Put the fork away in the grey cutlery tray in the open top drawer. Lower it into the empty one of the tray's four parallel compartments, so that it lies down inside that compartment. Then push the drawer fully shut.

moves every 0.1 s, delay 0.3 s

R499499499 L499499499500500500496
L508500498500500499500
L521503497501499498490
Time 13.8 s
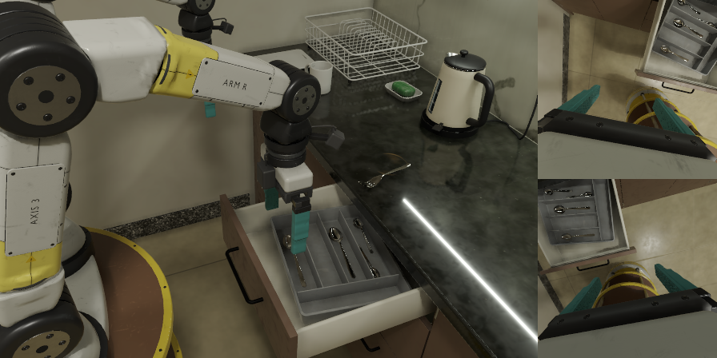C538 R507652407500600500536500407110e441552357 L459653522500600500537500407110e400555463

L534506496502499497500
L544507495502498496490
L551507495503498495500
R499500499 L554507495503497494494
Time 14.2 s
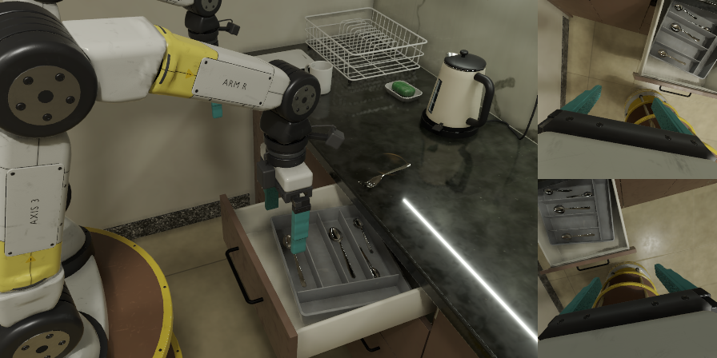C538 R507652407500600500536500407110e441552357 L465654522502600501537500407100e402556464

L554508494504497493500
L554508494504497492493
L554507495504497491500
L555507496504496491494
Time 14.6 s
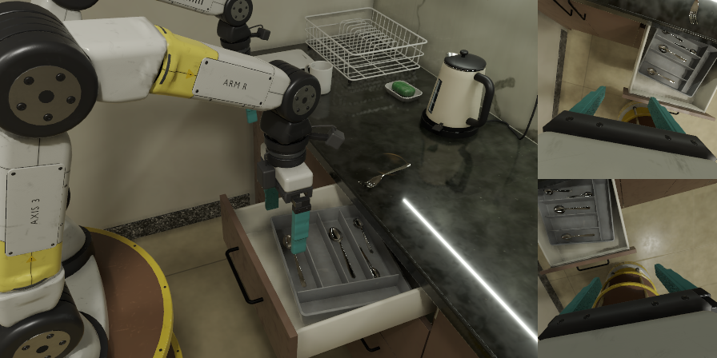C538 R507652407500600500536500407110e441552357 L488658520509600505541501409088e412560468

L555507495505496491500
L555507495505496491494
L554507496505497490500
L554509496505497490494
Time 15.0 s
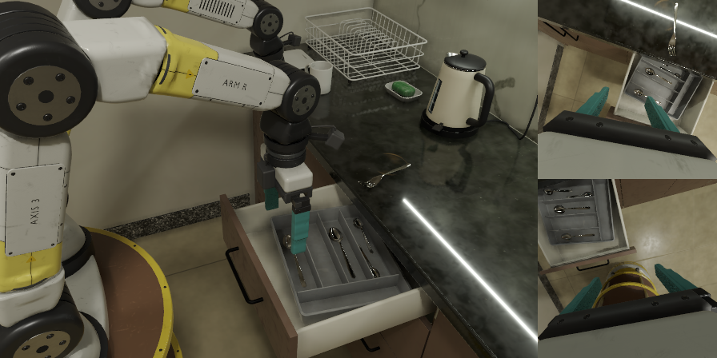C538 R507652407500600500536500407110e441552357 L512661518520597511546501411076e424566470

L553511496505496491500
L553513496504496492493
L551516496504497492500
L549520497504497492495
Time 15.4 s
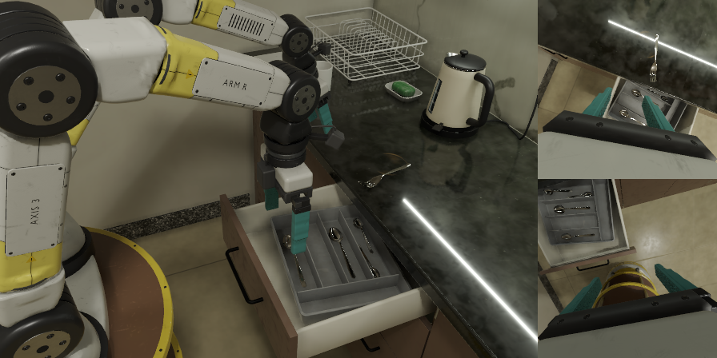C538 R507652407500600500536500407110e441552357 L536666516531593519551500414064e436573469

L546523496504497493500
L541526497503498494496
L534527498503499495500
L526526498502499496500
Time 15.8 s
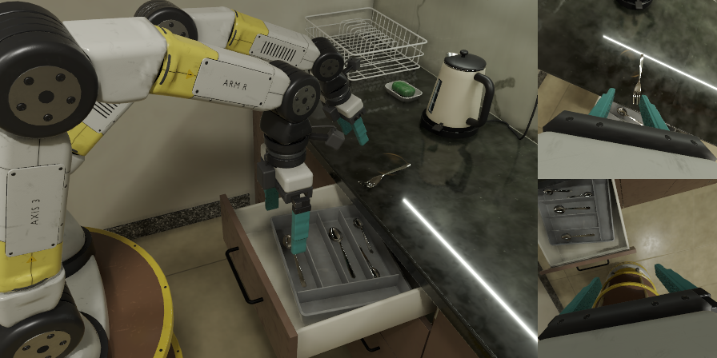C538 R507652407500600500536500407110e441552357 L559674514540588525555499416052e451584466

L518523499
L512519500
L506512499501500499500
L502504499501500499503
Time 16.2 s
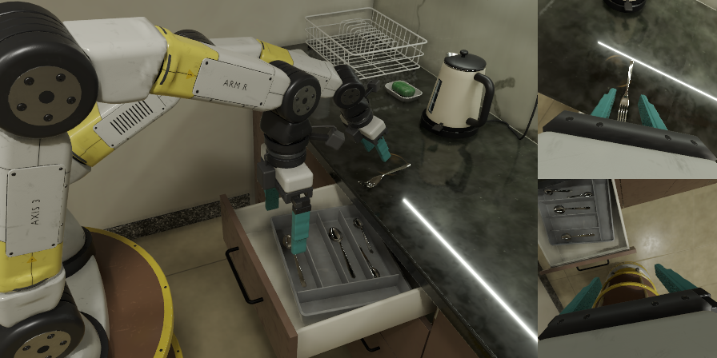C538 R507652407500600500536500407110e441552357 L573686513544585528557498418048e463598464

hold
hold
L498500500500500500494
hold
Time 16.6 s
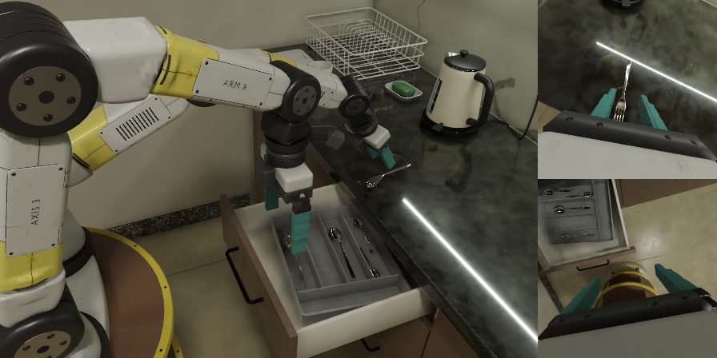C538 R507652407500600500536500407110e441552357 L576690513545585529557498418048e467603463

hold
L499498499500500500504
hold
L500501500500500500481
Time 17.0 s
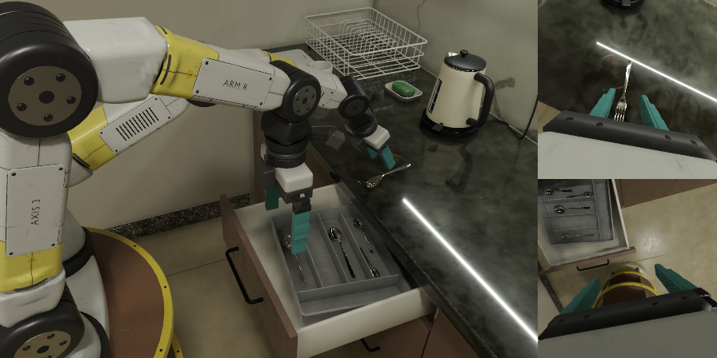C538 R507652407500600500536500407110e441552357 L576690513545585529557498418050e467603464

L504510504
L508518508500499500500
L511522511
L511522511
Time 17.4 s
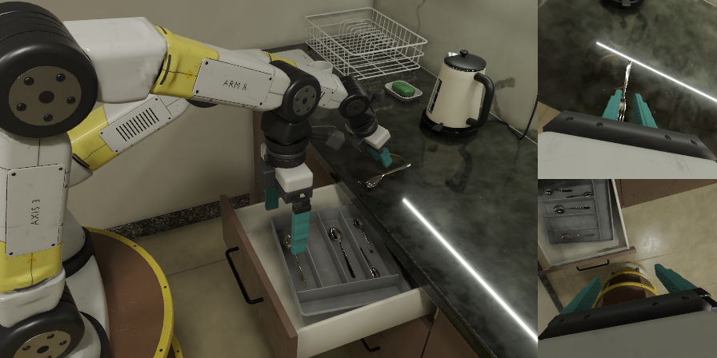C538 R507652407500600500536500407110e441552357 L576691513545585529557498418026e467604464

L509519510
L507515507
L505511505
L503508503
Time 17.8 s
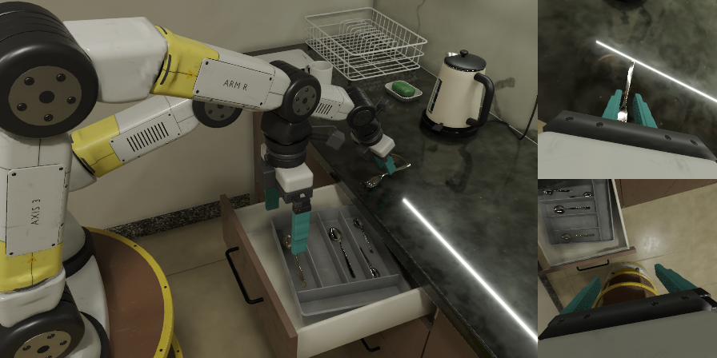C538 R507652407500600500536500407110e441552357 L581701518544585529557498418026e471617466

hold
L499500500
hold
L498499499500500500474
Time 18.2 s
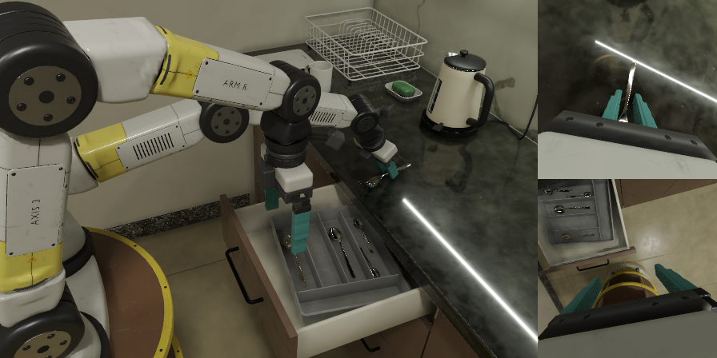C538 R507652407500600500536500407110e441552357 L584706520544585529557498418026e473627468

hold
L499499499
hold
hold
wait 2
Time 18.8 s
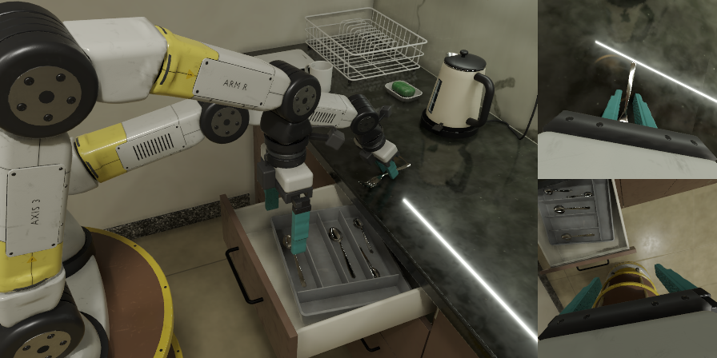C538 R507652407500600500536500407110e441552357 L584706520544585529557498418026e474627468

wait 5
L497498499
L496497498
hold
hold
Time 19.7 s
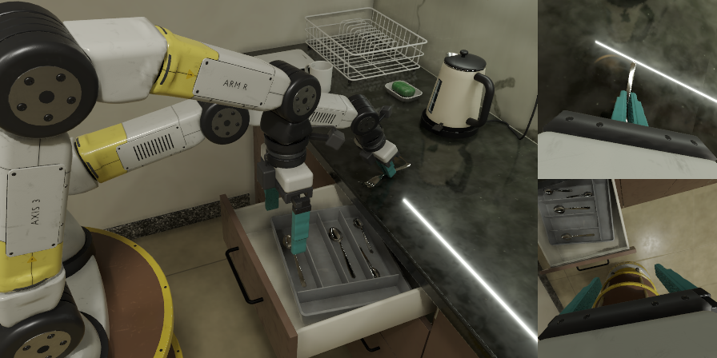C538 R507652407500600500536500407110e441552357 L584706520544585529557498418007e474628468

L499499500
hold
L496496498
L493489496
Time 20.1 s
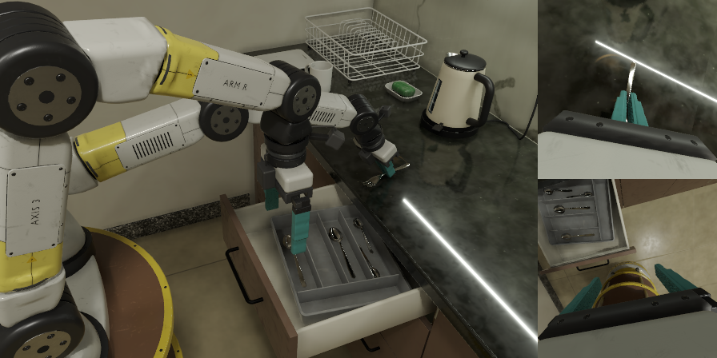C538 R507652407500600500536500407110e441552357 L583705520544585529557498418007e473626467

L490481493
L487477492
L486477492
L488479492
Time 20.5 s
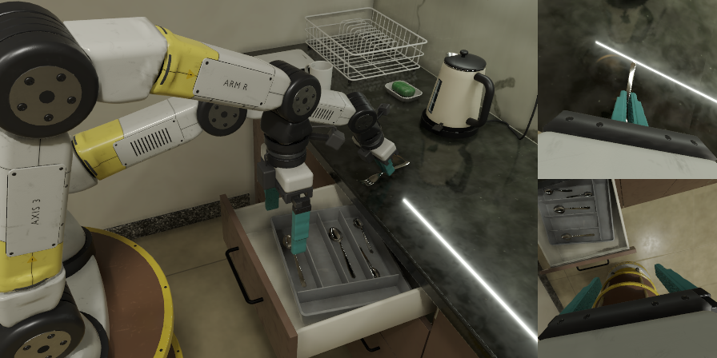C538 R507652407500600500536500407110e441552357 L582703519544585529557498418007e473622467

L492484494
L495492497
hold
hold
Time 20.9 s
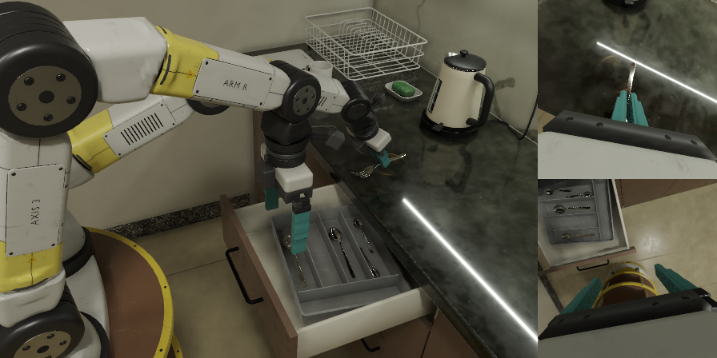C538 R507652407500600500536500407110e441552357 L577693516545585529557498418007e469609465

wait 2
Le500505505
Le498505509
Le498506511
Le497506511
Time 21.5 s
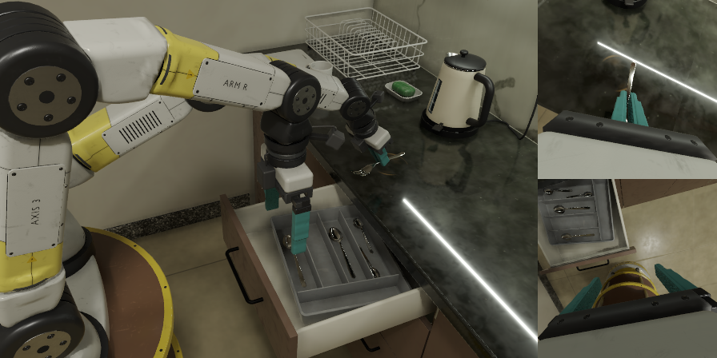C538 R507652407500600500536500407110e441552357 L576693515544585529557498418007e468607465

L497499498500499500500e497503509
L488499491500497500500e496491499
L480499485500493500500e495479488
L477499483500488500500
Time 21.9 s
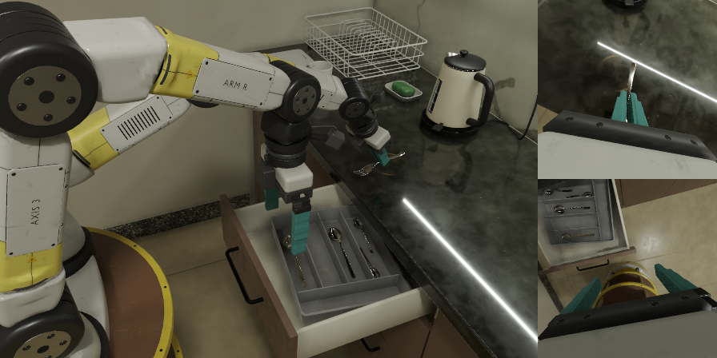C538 R507652407500600500536500407110e441552357 L576693515544585529557498418007e466607469

L477501485500484501500
L479501487500483501500
L481501488500482501500
L482502489500482501500
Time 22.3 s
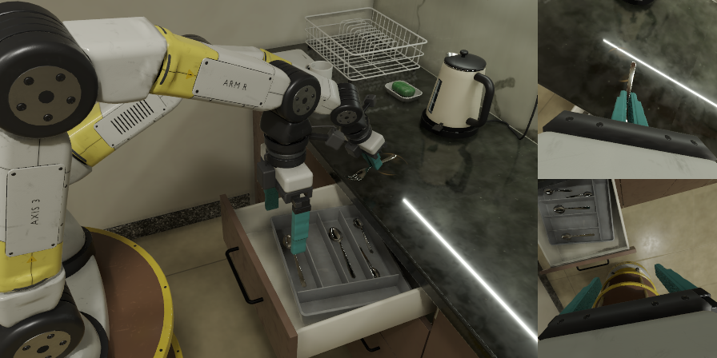C538 R507652407500600500536500407110e441552357 L570693510541585534566498425007e464599464

L482502489501482500500
L482503490501482500500
L483503490500482501500
L484505490500483501500
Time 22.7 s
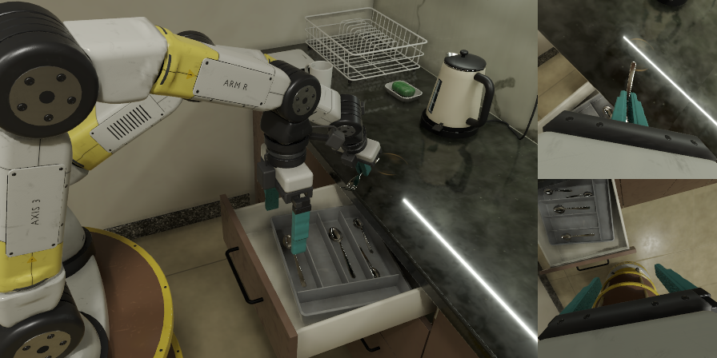C538 R507652407500600500536500407110e441552357 L562694505530585543583498444007e466595453

L484506490500483500500
L483506490500482500500
L483507489500482501500
L484509489501483501500
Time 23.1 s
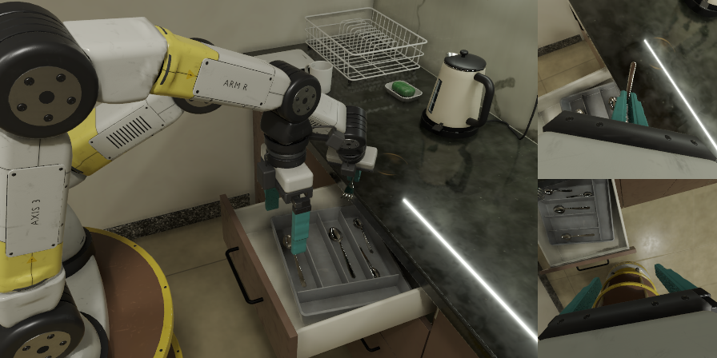C538 R507652407500600500536500407110e441552357 L554696501517585550595499468007e468596443

L483510489501483501500
L482513488500483500500
L482517488500483500500
L480526486500487500500
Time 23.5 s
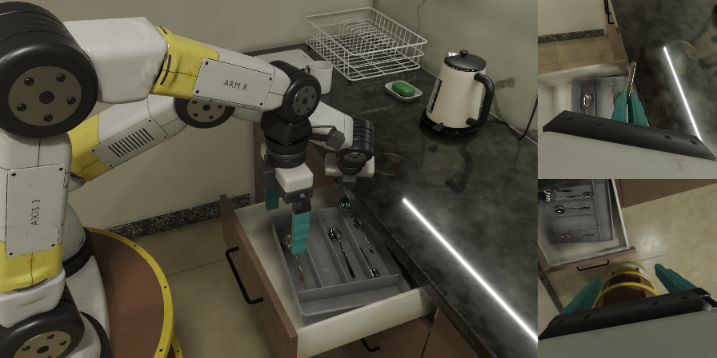C538 R507652407500600500536500407110e441552357 L548699496503585553600499495007e471599437

L480534485500492500500
L482539488e507516495
L487540491e508518502
L492537494e508520506
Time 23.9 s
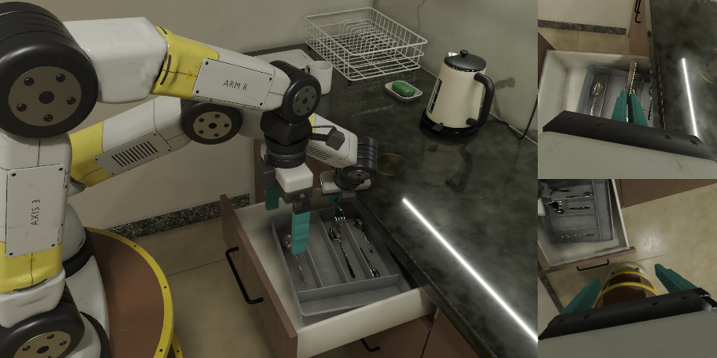C538 R507652407500600500536500407110e441552357 L540708491491585552598500518007e474604432

L495532497
L497525499
L498518499
L499509499
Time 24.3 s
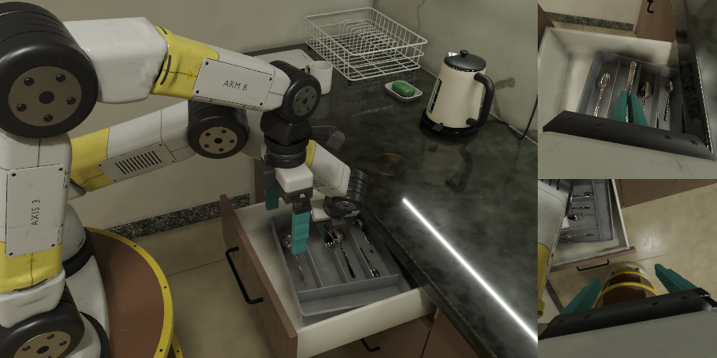C538 R507652407500600500536500407110e441552357 L535725487489584552598500521007e477611431

hold
hold
hold
hold
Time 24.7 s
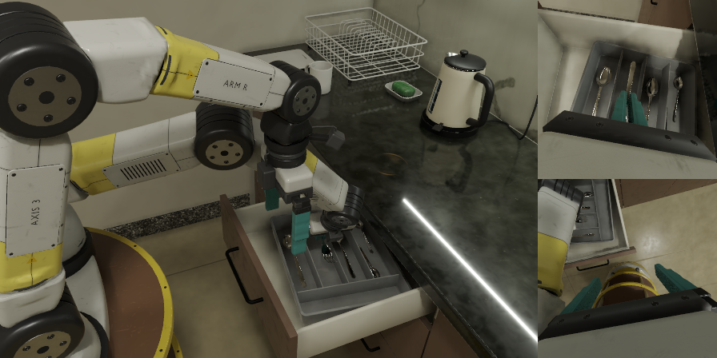C538 R507652407500600500536500407110e441552357 L534734486489585552598500521007e479616431

hold
L500499501
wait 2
L499501500
L499511500
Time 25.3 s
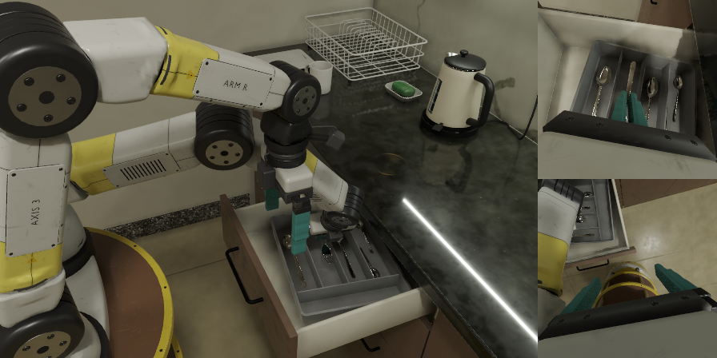C538 R507652407500600500536500407110e441552357 L534734486489585552598500521007e479616431

L499523500e506521507
L499529500
L499528500
L499522499e504520506
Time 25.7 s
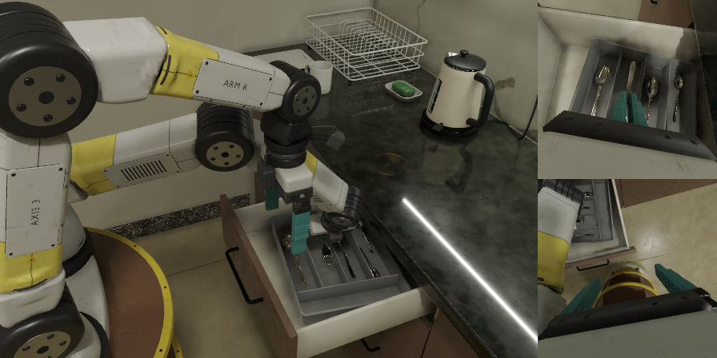C538 R507652407500600500536500407110e441552357 L534736487489585552598500521007e479618431

L498516500500500500514e502515510
L499508500500500500512e501509508
hold
hold
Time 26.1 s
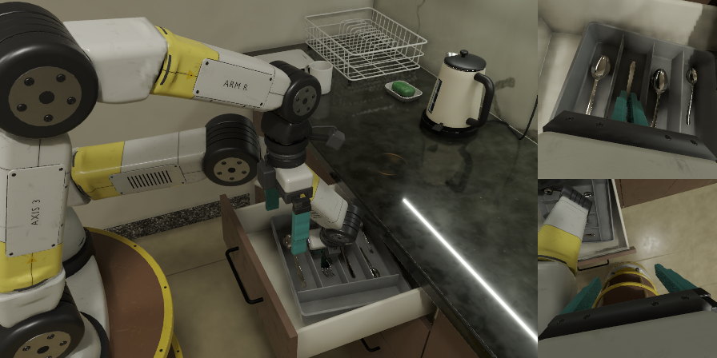C538 R507652407500600500536500407110e441552357 L534748486489585552598500521007e482627433

hold
hold
hold
hold
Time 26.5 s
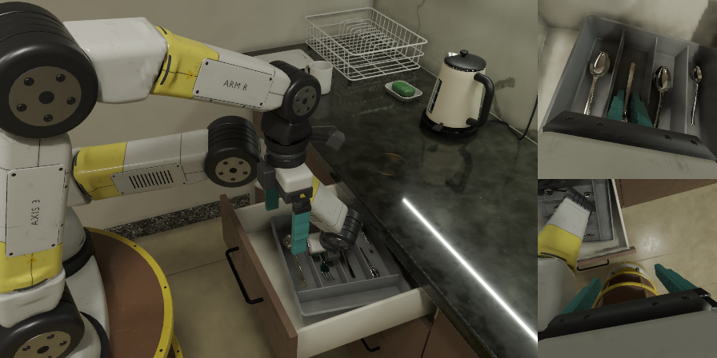C538 R507652407500600500536500407110e441552357 L534750486489584552598500521019e482629435

R500508493500500500486 L498486501
R500519487500500500462 L498472502499500500500
R498532485500500499500 L498459503497500499500
R495541488501500498460 L497452504495500499500
R488546498501500497460 L496449506490500498500
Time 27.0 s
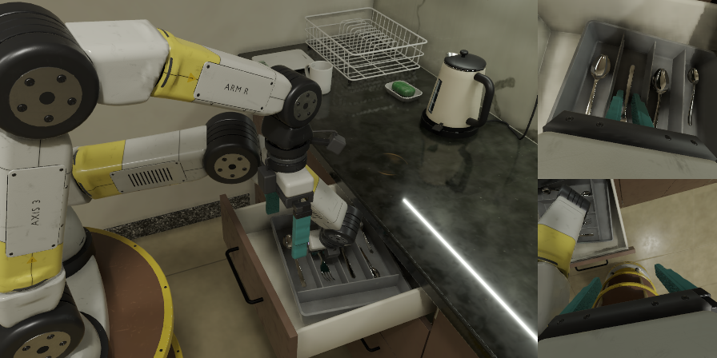C538 R507655405500600500536500407110e441552357 L534746487489585552598500521019e482627435

R483547509501500496460 L494449508486499497527
R481546518502500496460 L491451512484499497500
R481545520502500496460 L490453515482500497540
R483546520502500496500 L488456519482500496540
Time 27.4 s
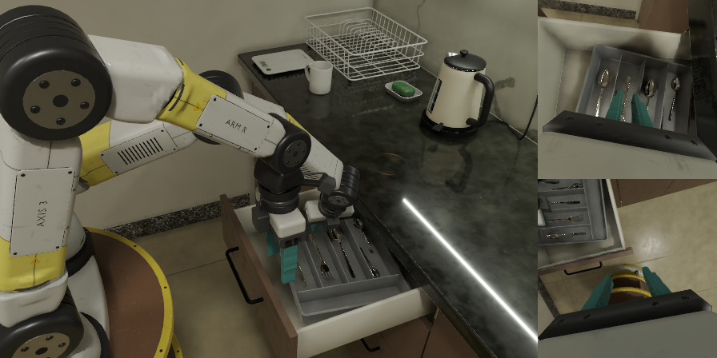C538 R504674402503600501536500407052e445553358 L533726489491590543598499521019e475609441

R485548519502500496500 L487458522482500496540
R489549517502500496500 L486464523484500497540
R492550515502500496500 L486470523487500498540
R494549512501500497500 L487477521491500498540e482499527
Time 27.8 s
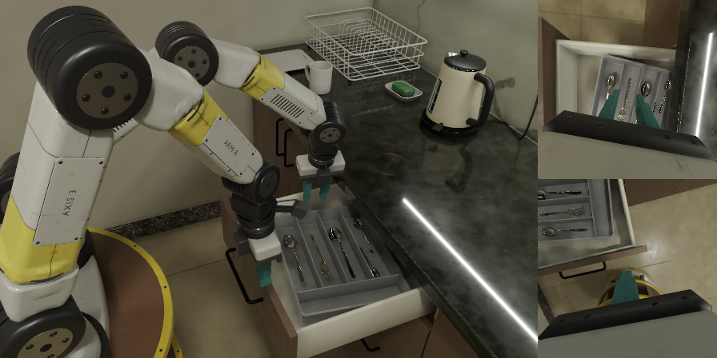C538 R497694411508600503536500407000e452556368 L529706496497598519598499521044e462592459

R497546510 L490482518494500499540e487501520
R499540508 L494490509497500500540e495503511
R500534506501500499500 L498496502499500500533
R500527504
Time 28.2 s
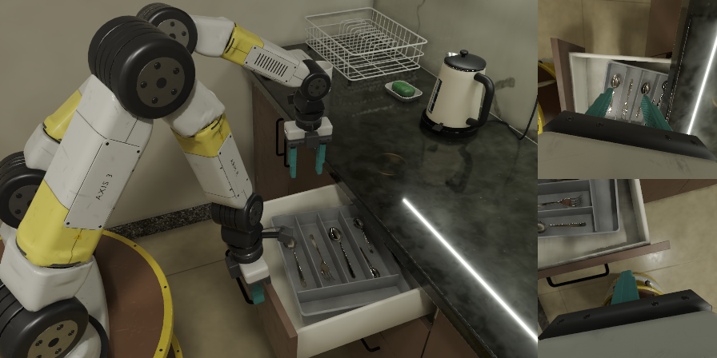C538 R494716417512599504536500407000e460566388 L523694506500600502598499521067e450587473

R500520502 L499499499
R500511501
hold
hold
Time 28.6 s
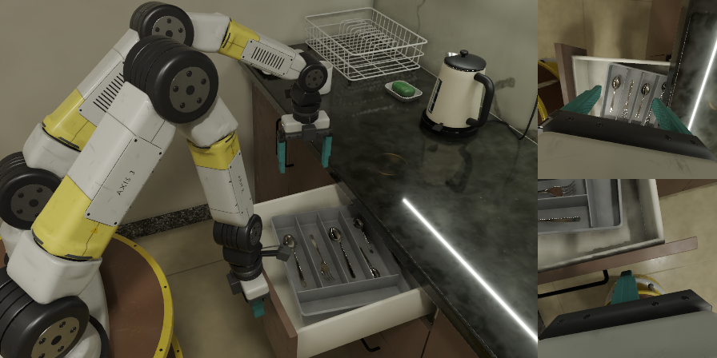C538 R494730420513599505536500407000e465577403 L522692507500600500598500521110e448587476

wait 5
R499499498 L499499498
hold
hold
hold
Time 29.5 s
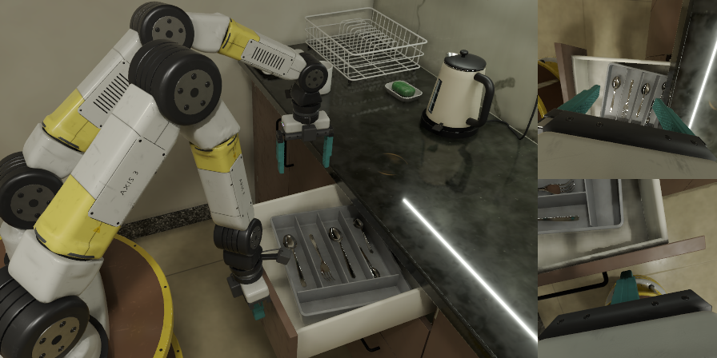C538 R494732420513599505536500407000e466579406 L522692507500600500598500521110e448587476

R505499502
R511499504
R513499505
R514500505
R522500508501500497500
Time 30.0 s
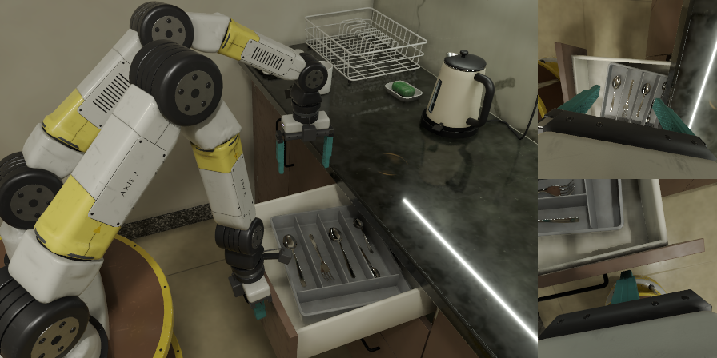C538 R496732421513599505536500407000e466579405 L522692507500600500598500521110e448587476

R531500511502500494500
R539501515504500490500
R544501517506500487500
R544501517507500484500
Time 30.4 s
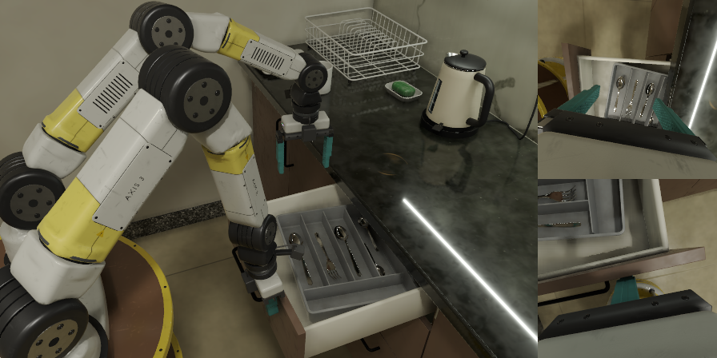C538 R503732424515599505536500407000e470581404 L522692507500600500598500521110e448587476

R543501516507500483500
R540501515506500483500
R539500515507500483500
R537500515507500483500e484537537
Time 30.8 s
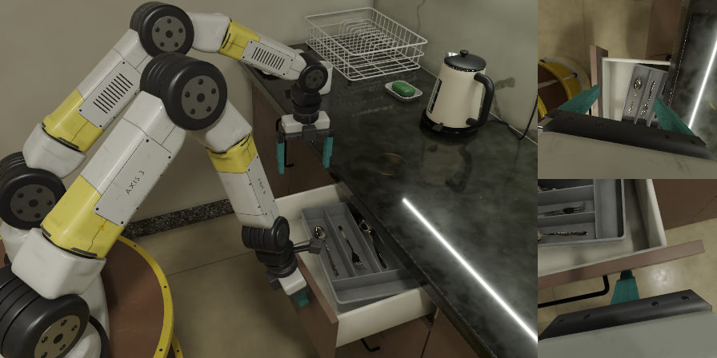C538 R522733431534593514537500407000e467587413 L522692507500600500598500521110e448587476

R537500514507500482500e485542536 L500499498
R537500514507500482500e490544530
R538500514506500483500e494546524
R540500515506500483500 L499499499
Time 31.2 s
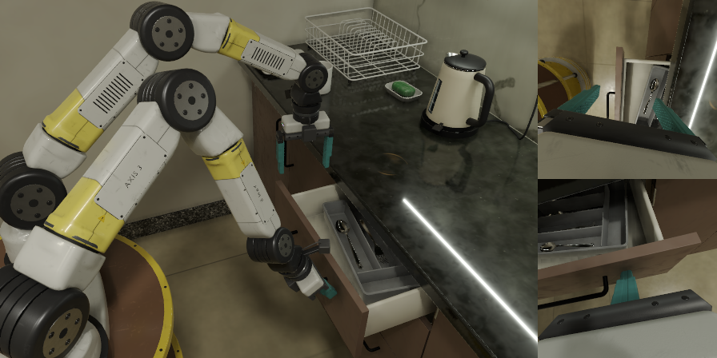C538 R539734438556580522537500407000e460600429 L522692507500600500598500521110e448587476

R542500516507501483500
R544500517507500484500
R545500517505500486500e509546504
R541500515504500491500e511536499
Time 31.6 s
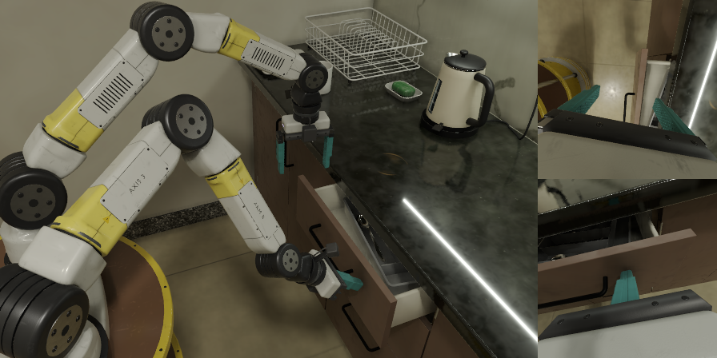C538 R557734445575560529537500407000e457619440 L523692507500600500598500521110e448587476

R535500512502500495500e515525495
R529499510
R524499508
R517499506
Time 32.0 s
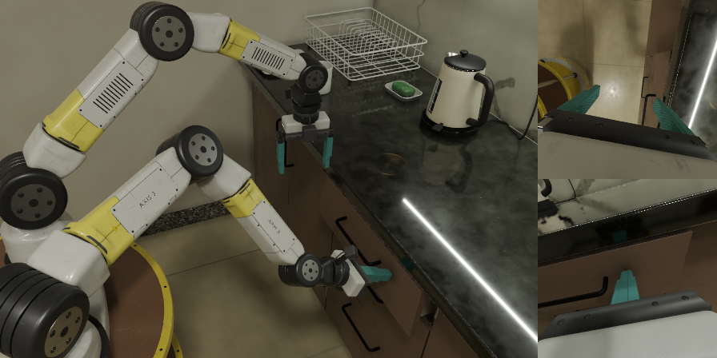C538 R575734453584544533537500407000e460637442 L523692507500600500598500521110e448587476

R512499504
R508499502501500499500
R505499501
R504499500500500500500
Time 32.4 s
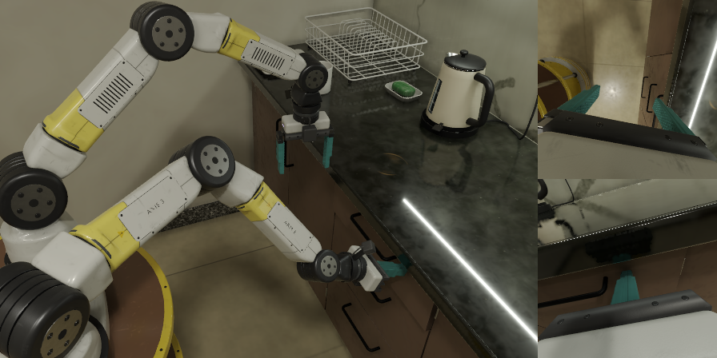C538 R585735456584543533537500407000e466641439 L523692507500600500598500521110e448587476

R504499501
R505499501
R505499501
R506499501
